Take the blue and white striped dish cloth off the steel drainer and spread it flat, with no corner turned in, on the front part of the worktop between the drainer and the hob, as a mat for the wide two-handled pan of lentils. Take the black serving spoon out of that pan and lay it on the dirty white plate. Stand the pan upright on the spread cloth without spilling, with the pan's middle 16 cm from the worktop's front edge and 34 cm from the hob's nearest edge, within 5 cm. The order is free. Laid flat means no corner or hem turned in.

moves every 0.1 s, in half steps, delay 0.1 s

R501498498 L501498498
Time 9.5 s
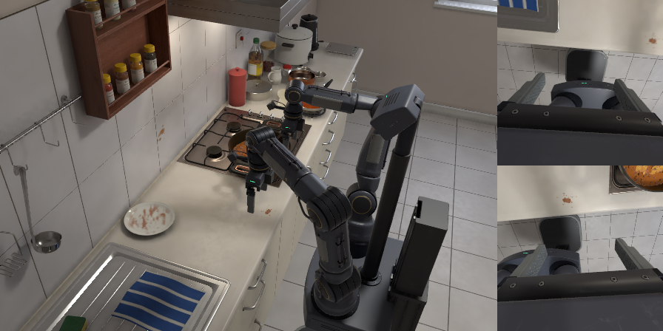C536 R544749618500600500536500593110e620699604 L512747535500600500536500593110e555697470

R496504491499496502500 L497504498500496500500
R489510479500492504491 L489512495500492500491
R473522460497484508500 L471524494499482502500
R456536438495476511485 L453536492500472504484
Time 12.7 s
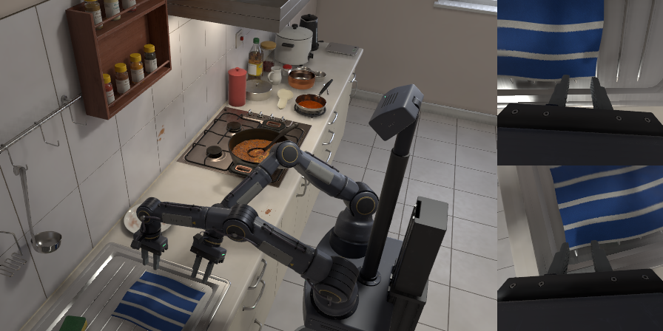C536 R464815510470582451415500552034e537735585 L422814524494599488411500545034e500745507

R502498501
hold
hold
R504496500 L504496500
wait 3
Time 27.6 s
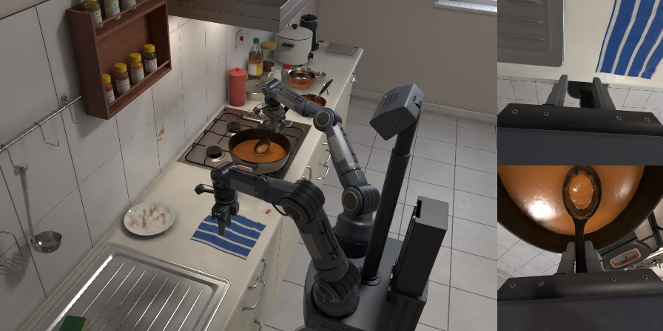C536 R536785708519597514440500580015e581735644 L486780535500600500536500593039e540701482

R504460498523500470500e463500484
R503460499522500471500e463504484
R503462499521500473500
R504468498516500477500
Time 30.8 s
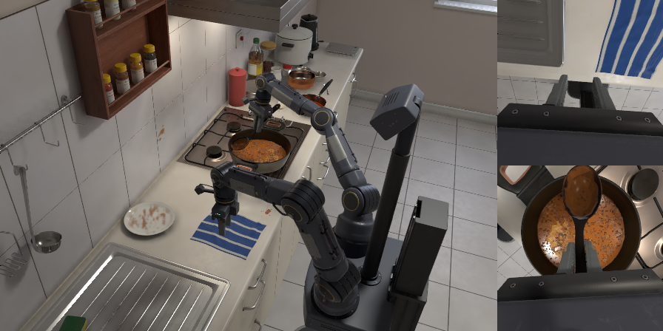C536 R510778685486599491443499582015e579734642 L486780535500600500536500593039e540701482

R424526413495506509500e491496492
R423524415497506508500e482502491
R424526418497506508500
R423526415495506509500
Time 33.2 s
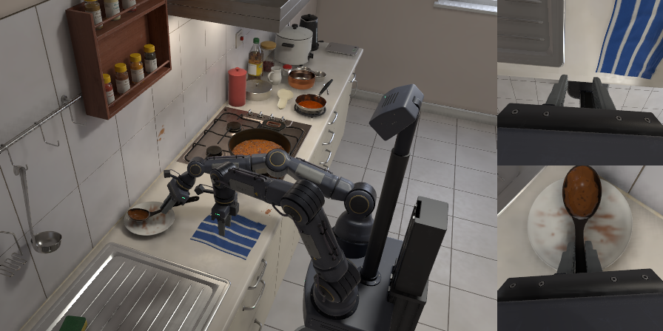C536 R420818597440576475462500592015e534763611 L486780535500600500536500593039e540701482

R497520501
R501518498500500500519
R503512499500500500500
hold
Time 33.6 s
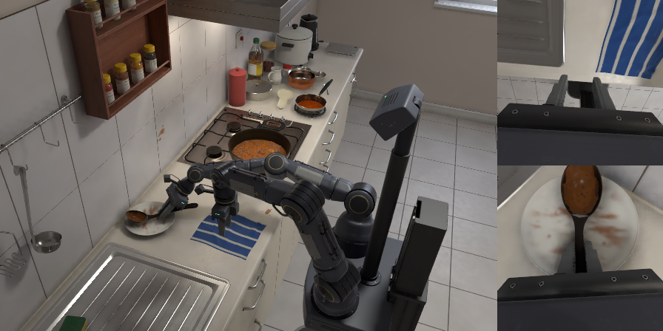C536 R419822597438574474462500592015e533768611 L486780535500600500536500593039e540701482

hold
hold
hold
R503498499
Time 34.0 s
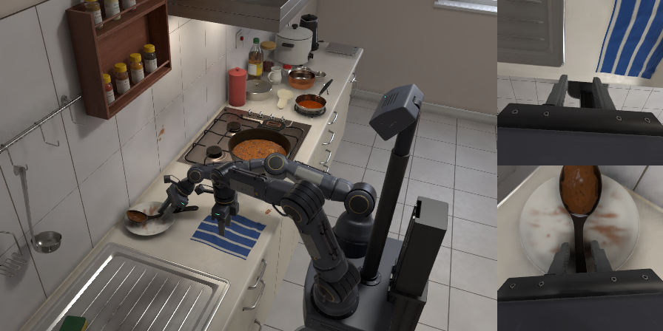C536 R419823597438574474462500592034e533768611 L486780535500600500536500593039e540701482

hold
hold
hold
hold
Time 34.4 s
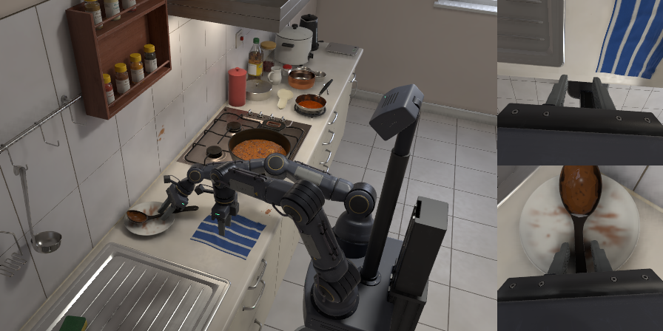C536 R418823597438574474462500592034e533768611 L486780535500600500536500593039e540701482

hold
R503498502
hold
hold
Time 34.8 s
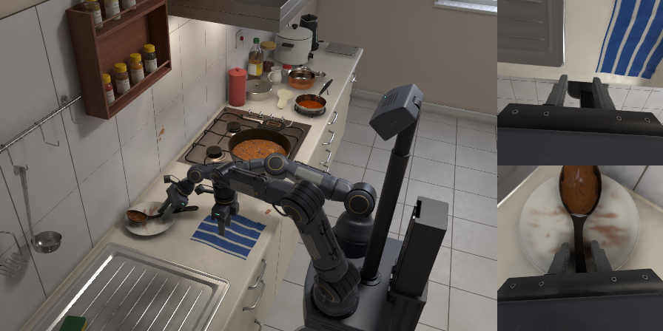C536 R419823597438574474462500592034e533768611 L486780535500600500536500593039e540701482

hold
R509482501
R517464506
R534442521
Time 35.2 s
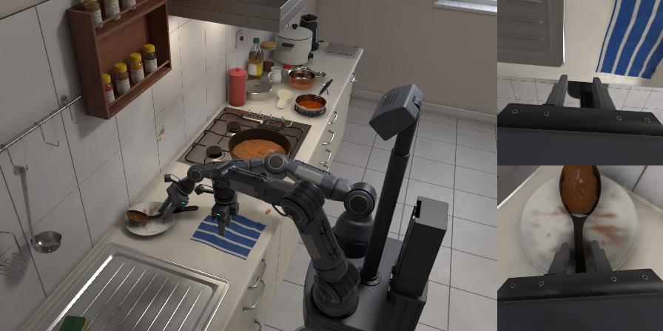C536 R420819598438574474462500592034e534765613 L486780535500600500536500593039e540701482

R548430537
R559432557
R564444568e562456567
R568452577
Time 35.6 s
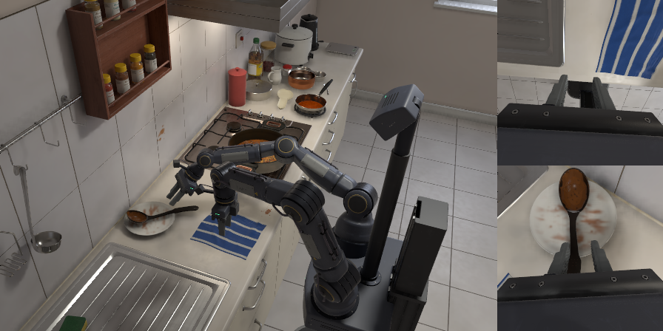C536 R431807608438574475462500593034e545752625 L486780535500600500536500593039e540701482

R568452577
R568452577
R569452578
R569454578
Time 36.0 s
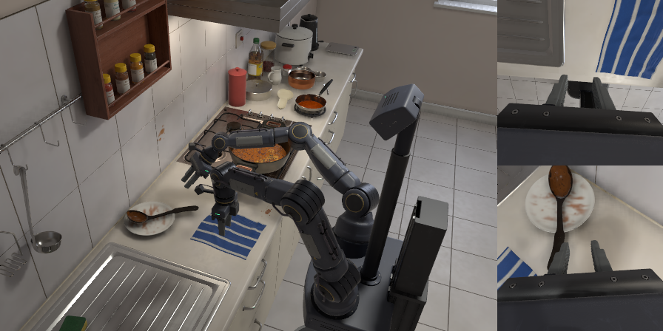C536 R444797624438574475462500592034e559745636 L486780535500600500536500593039e540701482

R569456578
R569460578
R571466579
R573470583500504500500
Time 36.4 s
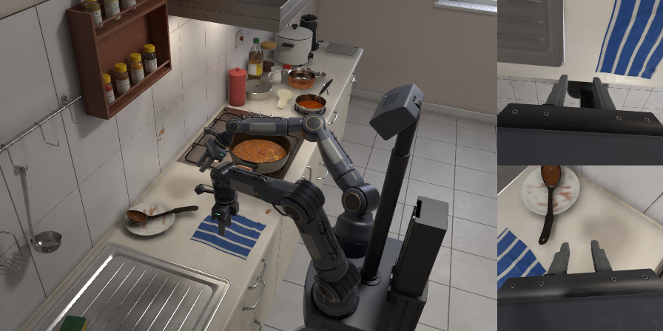C536 R458789641438574475462500592034e572740643 L486780535500600500536500593039e540701482

R573476583500510500500e561490526 L502498501
R572478585500516500500 L504500512502500504500
R574484586500520500500 L507502530503500507500
R572488585500522500500 L512504557504500512500
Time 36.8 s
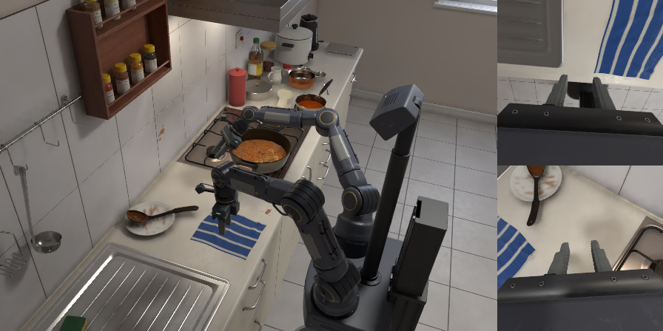C536 R473785658436574481471500596034e586737647 L486780538498600501536500593039e540701482

R576494587500524500503 L517504583506500518500
R574498586500522500500 L519506599507502519500
R577500585500522500500 L520506604509502520500
R574498586500522500500 L519506603508500521500
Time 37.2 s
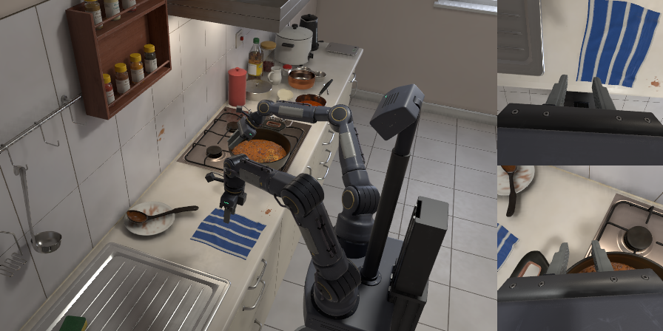C536 R489785677433574491487500599037e598734648 L490781557486599505536500593039e540701491

R573498583501522498500 L520504601508500521500
R575500584501522498500e542500505 L519506603509500520500
R577500585500524500500e541504506 L519506603511500521500
R577500585500524500500 L519504603511500521500
